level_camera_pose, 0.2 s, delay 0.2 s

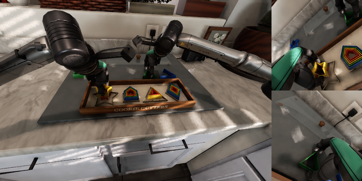R 84 269 446, 0 100 1, -12 -1 99, 60, tips 15 10 124, 25 85 125, 6 85 125, -10 42 58, -22 41 53. L -106 251 279, -1 100 0, 12 1 -99, 36, tips 15 -22 124, 24 -73 125, 6 -72 125, -10 -40 61, -21 -40 55. Base. Head -11 31. Camera 316, 4 67 74, 100 -6 0
R521567361500600501488499599060t500500500i500500500m500500500r500500500l500500500 L474563320499600500512501401036t500500500i500500500m500500500r500500500l500500500 B500500500 E500500

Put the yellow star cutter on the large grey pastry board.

R522559349500600501488499599061t500498500m500499500r500498506l500500504 L464559319499600500511500401021t500493499i499504499m500504499r500499496l500499497
